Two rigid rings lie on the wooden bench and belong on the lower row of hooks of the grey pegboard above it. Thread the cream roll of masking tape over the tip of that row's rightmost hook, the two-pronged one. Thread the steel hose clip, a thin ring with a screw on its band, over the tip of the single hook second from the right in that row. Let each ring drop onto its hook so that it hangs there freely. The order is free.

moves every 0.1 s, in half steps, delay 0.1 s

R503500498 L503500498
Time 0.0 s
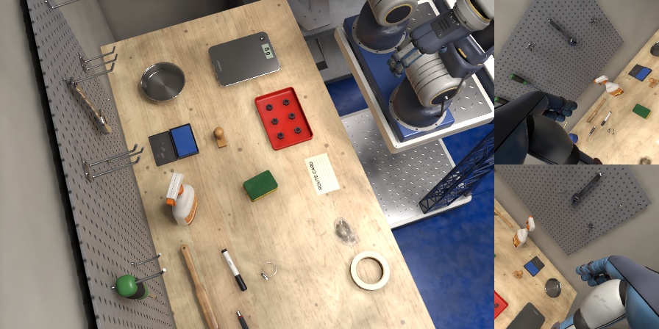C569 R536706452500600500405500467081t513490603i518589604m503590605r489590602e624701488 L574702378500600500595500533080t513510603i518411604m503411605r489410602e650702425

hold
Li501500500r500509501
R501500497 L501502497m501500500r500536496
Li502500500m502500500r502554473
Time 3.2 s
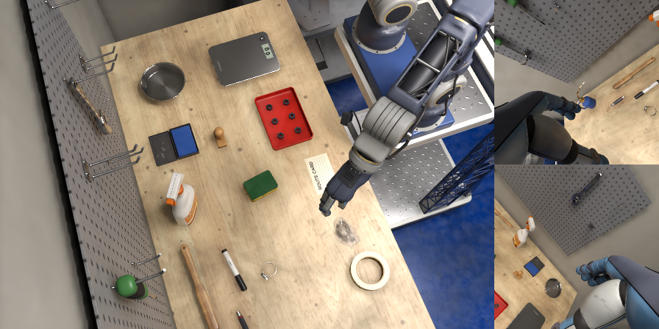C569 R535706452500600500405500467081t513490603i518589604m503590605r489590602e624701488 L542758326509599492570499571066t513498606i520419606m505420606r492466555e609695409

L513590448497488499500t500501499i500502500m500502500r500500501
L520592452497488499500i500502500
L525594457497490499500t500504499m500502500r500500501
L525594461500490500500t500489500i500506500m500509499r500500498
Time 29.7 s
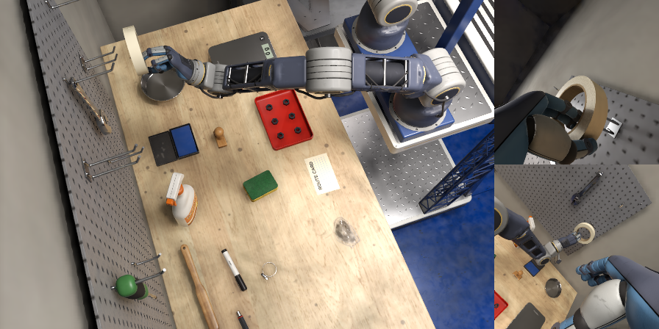C569 R535706452500600500405500467081t513490603i518589604m503590605r489590602e624701488 L430759410406494467503596474014t512475605i520449605m505449605r492465551e539740394

L481502493503494493500t501491498i499502500m500502499r500500501
L481500493t501488497i499504499m500503499r500499498
L483500492501498497500t501489497r500500498
L482500490i499505499m500504499r500500498
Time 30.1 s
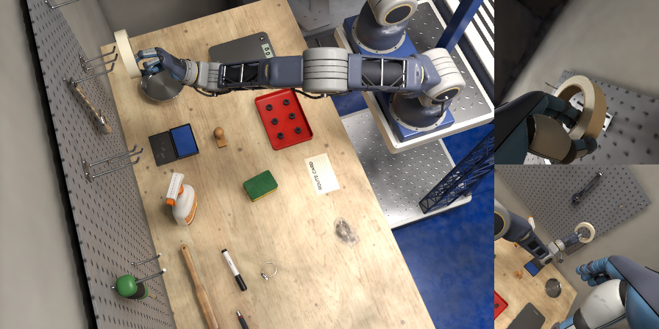C569 R535706452500600500405500467081t513490603i518589604m503590605r489590602e624701488 L425760409407498463508596475012t513474604i520448605m505449605r492465552e537742395

L480498491t501492498i500504499r500500498
L479498489t501493498m500503499
L481498488t501494498i500503499
L482500490t501496499i500502500m500502500
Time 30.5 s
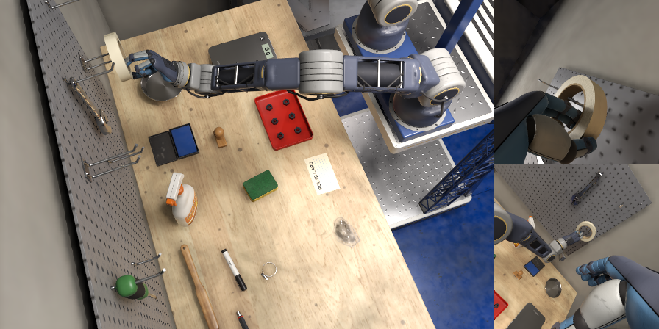C569 R535706452500600500405500467081t513490603i518589604m503590605r489590602e624701488 L420760407407499462509596475012t513474605i520449605m505449605r492465549e535745395

L480500491t501496499i500501500m500501500r500500501
L480504491t501496499r500500502
L480508491t501497499r500500503
L483510492r500501503
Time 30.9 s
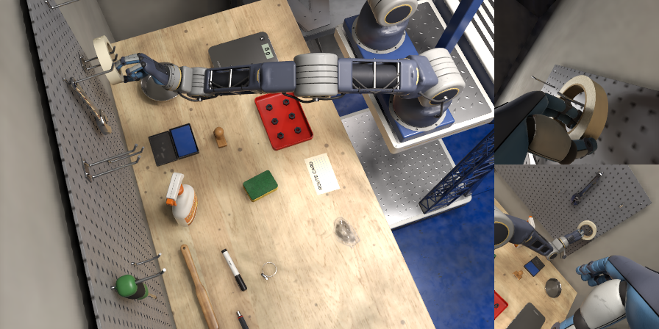C569 R535706452500600500405500467081t513490603i518589604m503590605r489590602e624701488 L415761405407499463509596475013t513475604i520449605m505449605r492465549e533750396

L486512492t501498500i499500500
L490514495t501497500
L492514495t501495499i500501499
L495512496t501496499
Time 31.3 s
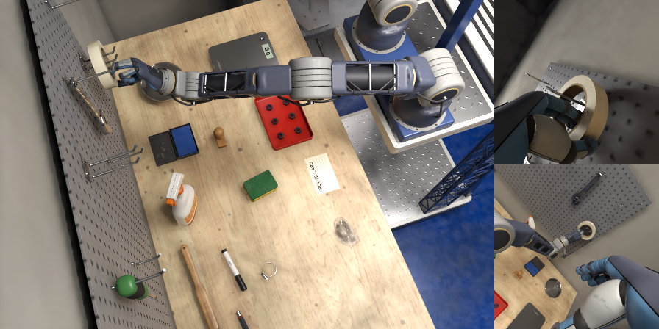C569 R535706452500600500405500467081t513490603i518589604m503590605r489590602e624701488 L411764404407500462509596475014t513476605i520449605m505449605r492466552e530755397

L498512497i500501500
L501508497
Lt501494499
L503502498t501495499
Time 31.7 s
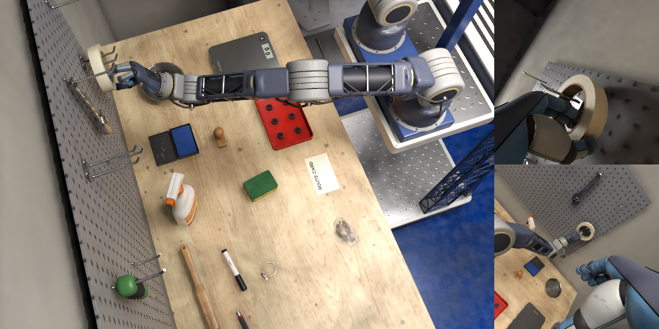C569 R535706452500600500405500467081t513490603i518589604m503590605r489590602e624701488 L410767404407499463509596475014t513475605i520449605m505449605r492466552e529758398

Lt501496499
hold
Lt500498499i500501499
hold
Lt500499500i500501500m500501500
Lt500499500i500500501m500501500
Lt500502500i500498500m500498500
Lt500504500i500496500m500495500
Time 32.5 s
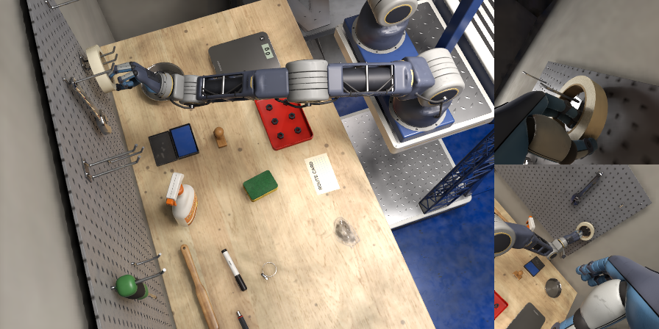C569 R535706452500600500405500467081t513490603i518589604m503590605r489590602e624701488 L410767404407499463509596475014t513475605i520448606m506448606r492466552e529758398

Lt500511500i500488499m500488499r500500501
Lt500513500i500485500m500485500r500500502
Lt500510500r500500502
Li500494500r500500502
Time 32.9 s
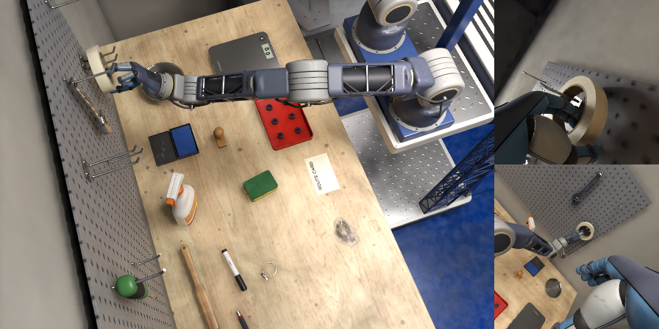C569 R535706452500600500405500467081t513490603i518589604m503590605r489590602e624701488 L410767404407499463509596475037t513486605i520436605m506436605r492466553e529758398

hold
Lr500500501
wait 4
L507500500
L513500502
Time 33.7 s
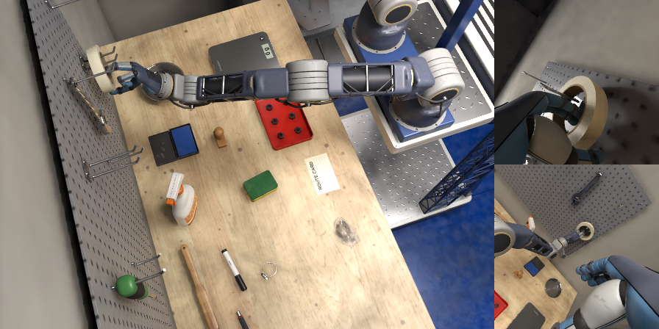C569 R535706452500600500405500467081t513490603i518589604m503590605r489590602e624701488 L410767404407499463509596475044t513489604i520432605m506432606r492466555e529758398

L520500502
L526500505
L536500509e512476488
L544502511e512474485
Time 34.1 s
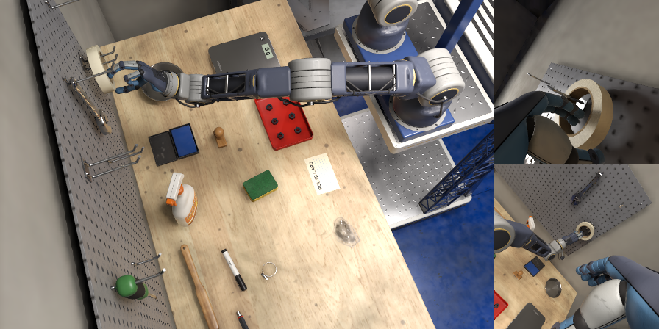C569 R535706452500600500405500467081t513490603i518589604m503590605r489590602e624701488 L414768405407499463509596475044t513489604i520432605m506432606r492466555e530755397

L546500510
L545500508
L545498508
L544498506
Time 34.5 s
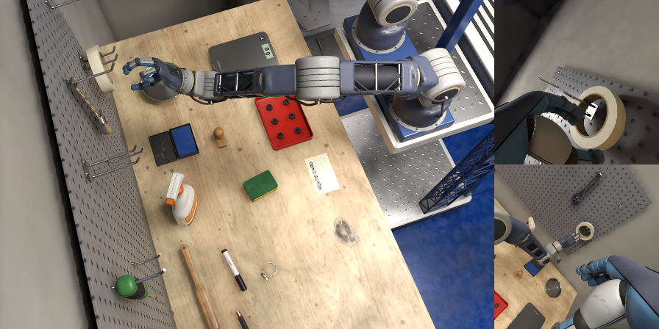C569 R535706452500600500405500467081t513490603i518589604m503590605r489590602e624701488 L424768407407500463509596475044t513489604i520432605m506432606r492466555e534749394

L538500505
L530500503
L522502501
L514500501
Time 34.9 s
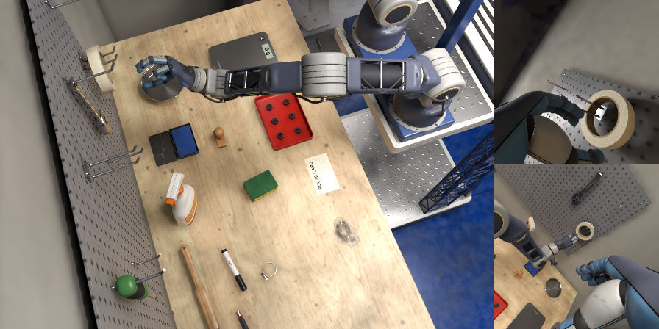C569 R535706452500600500405500467081t513490603i518589604m503590605r489590602e624701488 L431768409407499463509596475044t513489604i520432605m506432606r492466555e537744393

hold
hold
L503500498
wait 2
L505500497
L509500495
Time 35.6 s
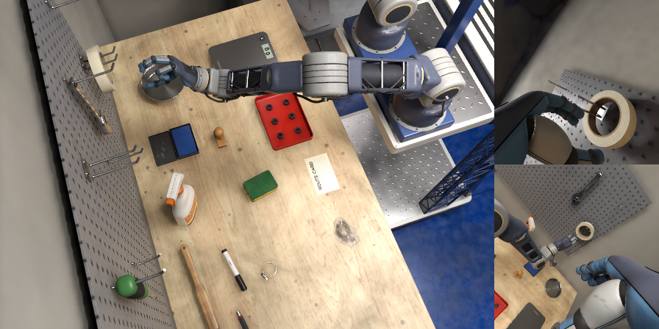C569 R535706452500600500405500467081t513490603i518589604m503590605r489590602e624701488 L432768409407499463509596475044t513489604i520432605m506432606r492466555e537743393

L515500491
L522502489
L528504485
L532506480501500497500
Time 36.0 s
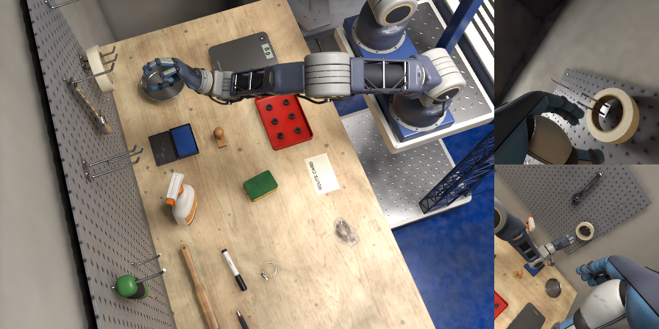C569 R535706452500600500405500467081t513490603i518589604m503590605r489590602e624701488 L435769407407500463509596475044t513489604i520432605m506432606r492466555e538741392

L536508475502502492500
L538510470503502486500
L542510465504502484500
L547514462505504481500
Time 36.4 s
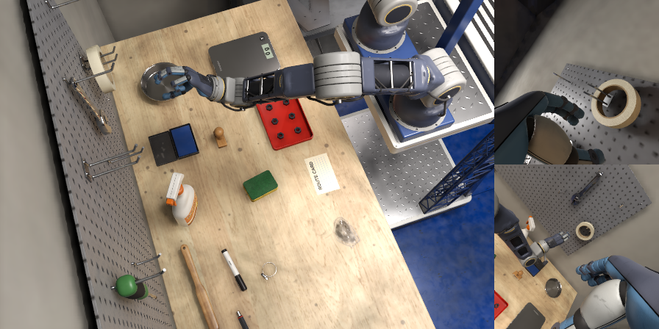C569 R535706452500600500405500467081t513490603i518589604m503590605r489590602e624701488 L442772402407507464517596477044t513489604i520432605m506432606r492466555e543736388

L550518455505504478500
L550522451505504478500e545466470
L550526444505504478500
L553528437506504475500
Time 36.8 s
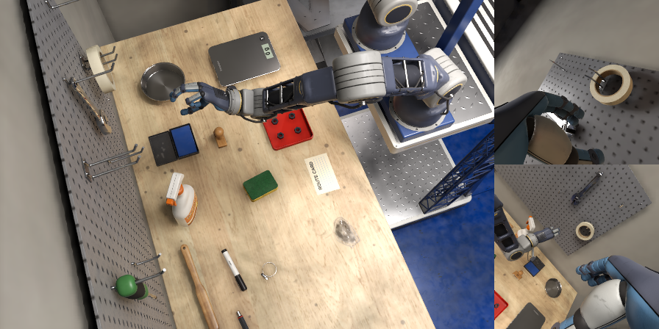C569 R535706452500600500405500467081t513490603i518589604m503590605r489590602e624701488 L453777392409524467531593480044t513489604i520432605m506432606r492466555e552728382

L553530437506504475500
L551530438506504475500t500501500i500499500m500499500
L551532438506504475500
L551534438506504475500
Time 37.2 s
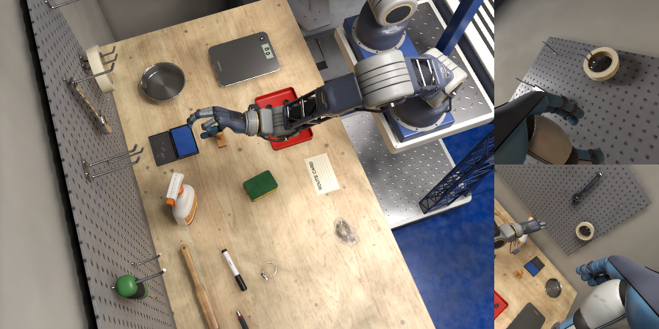C569 R535706452500600500405500467081t513490603i518589604m503590605r489590602e624701488 L464784378414542471548586482045t513489604i520432605m506432606r492466555e563721377

L549534437505504474500t500501500i500499500
L544534438505504474500t500501500i500499500m500499500
L541536440506506475500
L540538438506506475500t500502500i500498500m500498500
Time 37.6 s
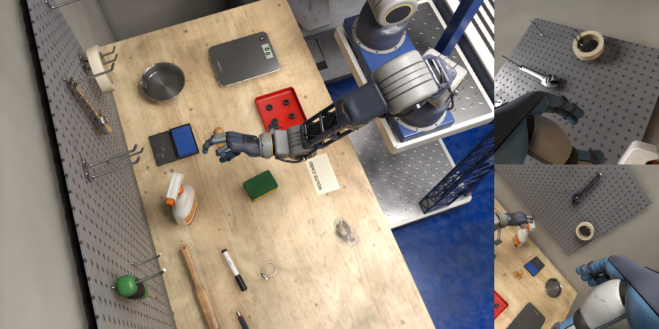C569 R535706452500600500405500467081t513490603i518589604m503590605r489590602e624701488 L474793365423559476563576483047t513490605i520431605m506431606r492466555e572717373

L540540438506504475500i500499500e530502472
L538542439506504475500i500498500
L538544439506504475500i500499500
L540546438506504475500t500501500m500499500
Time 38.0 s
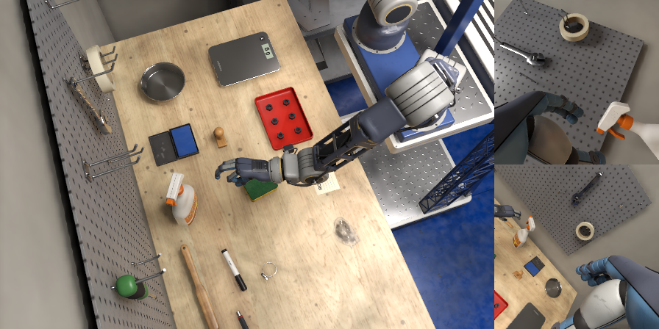C569 R535706452500600500405500467081t513490603i518589604m503590605r489590602e624701488 L483802352435574481576563484050t512492605i520429605m506429606r492466555e578718367

L539548441506504475500i500499500
L537548442506504475500t500502500m500499500
L536550443506504475500t500501500
L534552441506504475500t500502500i500499500m500499500
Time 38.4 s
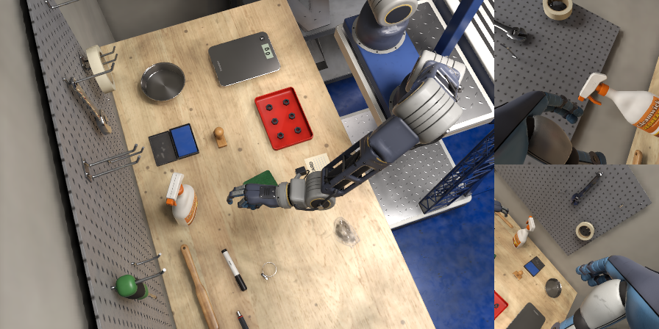C569 R535706452500600500405500467081t513490603i518589604m503590605r489590602e624701488 L491813339450585487586548484052t512493605i520429605m506429605r492466555e582722359

L533554442506506475500t500501500
L531556443506506475500i500498500m500498500
L528558446505504474500t500501500
L525560449505504474500
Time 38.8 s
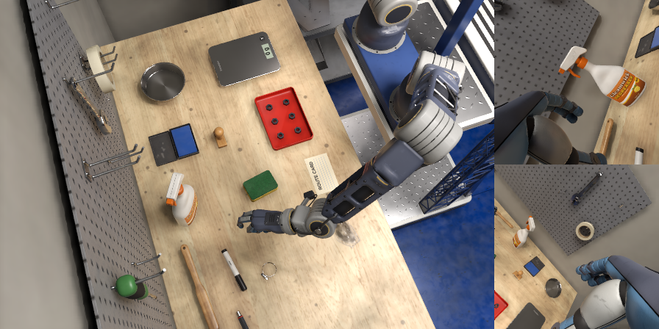C569 R536706452500600500405500467081t513490603i518589604m503590605r489590602e624701488 L498826327467594492593531482054t512494605i520427605m506427605r492466555e584729352

L526562451506504475500t500501500
L526564454506504475500t500502500i500499500m500499500
L522564456506504475500
L517564459504504476500t500501500
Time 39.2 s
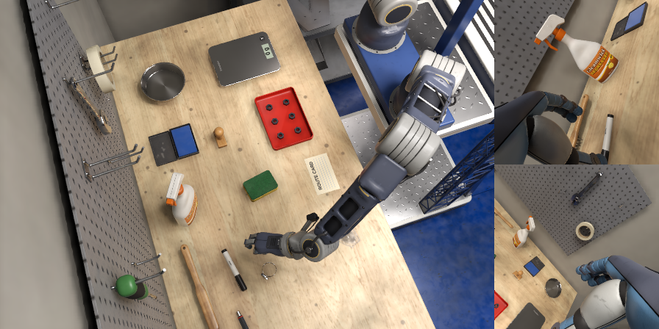C569 R535706452500600500405500467081t513490603i518589604m503590605r489590602e624701488 L504840317486599497597513480056t512495605i520426605m506426605r492466555e576737349

L514562466504504479500
L512558474504502484500
L512552481
L511546487
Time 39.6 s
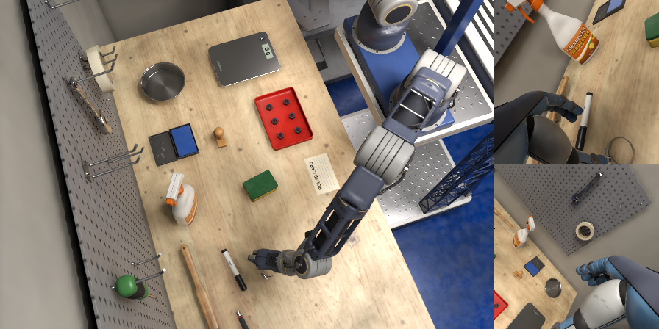C569 R535706452500600500405500467081t513490603i518589604m503590605r489590602e624701488 L507854310500600500597500478057t512496605i520426605m506426605r492466555e567749347

L508540490
L505536492
L502530496
L501522497e502518492
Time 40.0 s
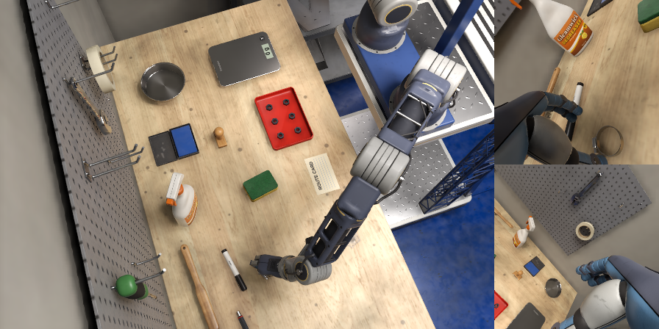C569 R535706452500600500405500467081t513490603i518589604m503590605r489590602e624701488 L508862308500600500597500478057t512496605i520426605m506426605r492466555e566757345

L501516497e503512493
L503510498e502506496
L502504499
hold
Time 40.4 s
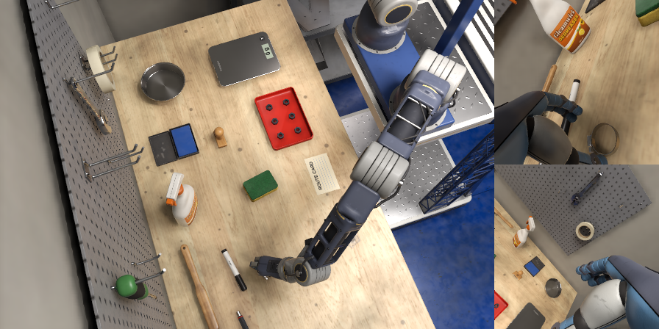C569 R535706452500600500405500467081t513490603i518589604m503590605r489590602e624701488 L508865308500600500598500478057t512496605i520426605m506426605r492466555e566760343

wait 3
L502502499
L500502500
hold
hold
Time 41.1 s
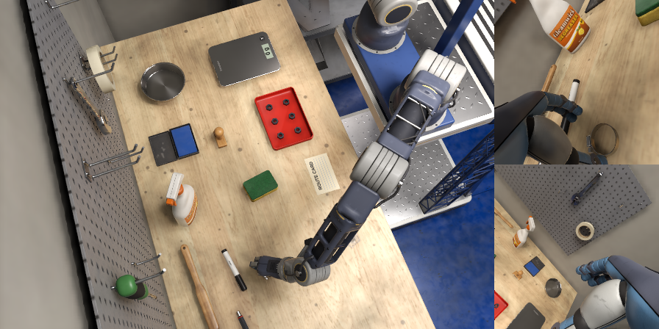C569 R535706452500600500405500467081t513490603i518589604m503590605r489590602e624701488 L508866308500600500597500478057t512496605i520426605m506426605r492466555e566760343

hold
L503504498500502500500
L502508499t500499500m500501500
L502514499500504500500m499500500
L502518499500506500500m500501500
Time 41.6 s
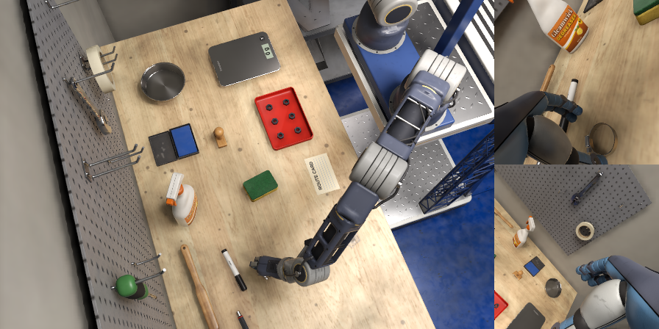C569 R535706452500600500405500467081t513490603i518589604m503590605r489590602e624701488 L508867308500600500597500477057t512496605i520426605m506426605r492466555e566761343

L503524501500506500500i500501500
L501528502500506500500i499500500
L500526500500506500500t500495500i500502500m500502500r500500499
L502524499500506500500t500499500i499500500m500501500r500500501
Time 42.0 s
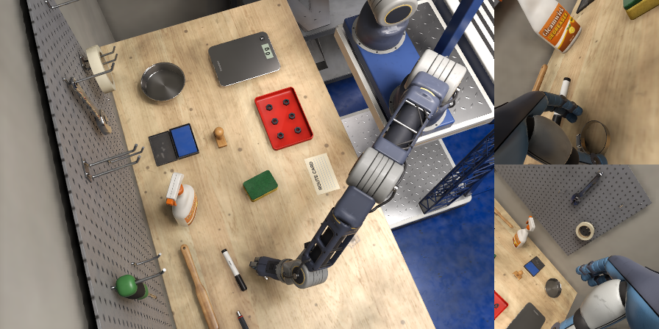C569 R535706452500600500405500467081t513490603i518589604m503590605r489590602e624701488 L507872309500600500596500472056t512495605i520426605m506427605r492466555e565765342

L503516498500504500500t500495500i500502500m500503500r500500499
L503510498500502500500t500501500i500501500m500499500r500500501
Lm500499500
hold
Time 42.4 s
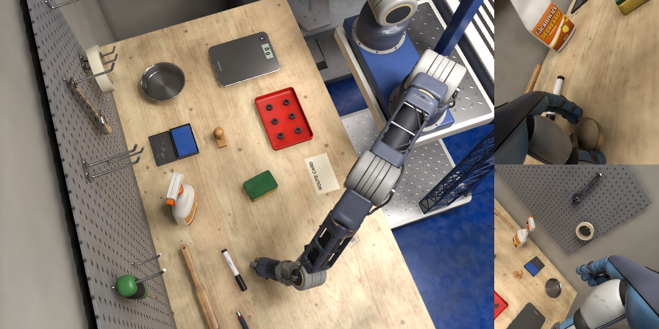C569 R535706452500600500405500467081t513490603i518589604m503590605r489590602e624701488 L508875309500600500595500469052t512492605i520428605m506428605r492466555e564769342

hold
Lt500499500m499500500
L502502496t500495500i500502500m499503500r500500499
Lt500494500r500500497
Li500503500m500503500
L502502499t500495500i500503500m500504500
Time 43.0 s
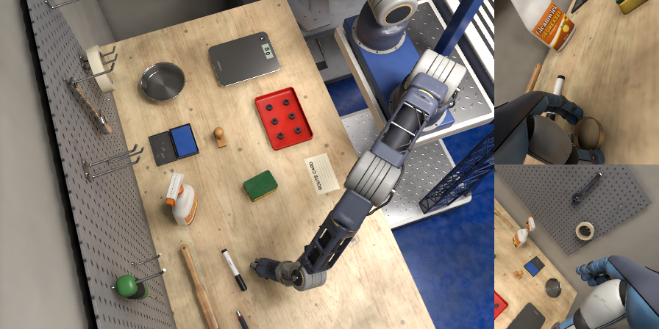C569 R535706452500600500405500467081t513490603i518589604m503590605r489590602e624701488 L508875308500600500595500469047t512489605i520429605m505430605r492466554e564769342

Li500504500m500504500r500500498
Lt500496500m500504500r500500498
Lt500495500i500504500m500504500r500500498
Lt500495499r500499498
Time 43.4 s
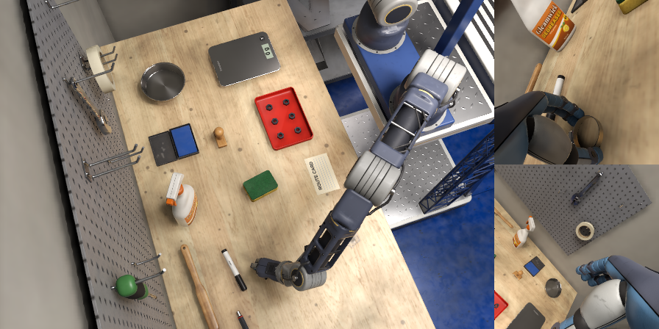C569 R535706452500600500405500467081t513490603i518589604m503590605r489590602e624701488 L508875308500600500595500469041t512486605i520432605m505433605r492466552e564769342

Lt500495499i500504499m500504499
Lt500495499i500504499
L502500499m500504500
L502494499i500503500m500503500
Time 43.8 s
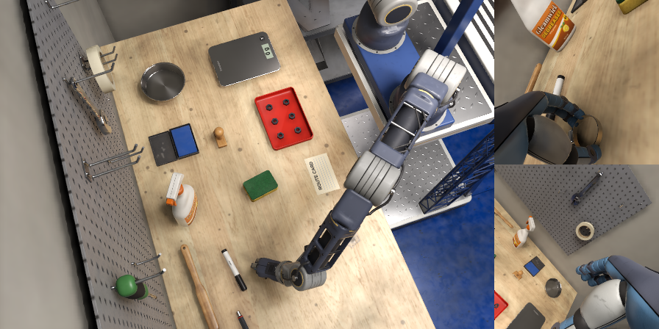C569 R535706452500600500405500467081t513490603i518589604m503590605r489590602e624701488 L508875308500600500595500469035t512484604i520435605m505436605r492465550e564769342

L502488499
L502482499t501497500m500502500
L502480499t501498500i500501500m500501500r500500501
L502482499t501499500
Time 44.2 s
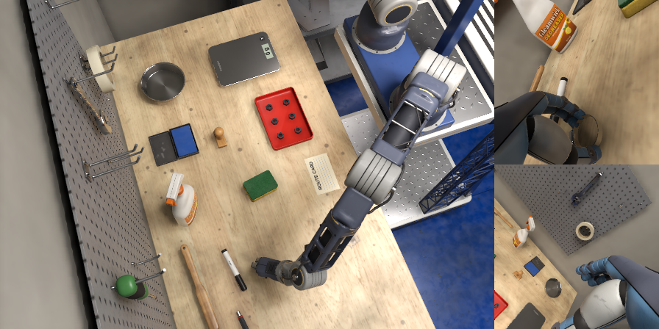C569 R535706452500600500405500467081t513490603i518589604m503590605r489590602e624701488 L508872308500600500595500469036t513484604i520435605m505437605r492465550e564767342

L501482497t500499500r500501502
L501482497
L502486499r500501502
L502492499t500499500m500500499
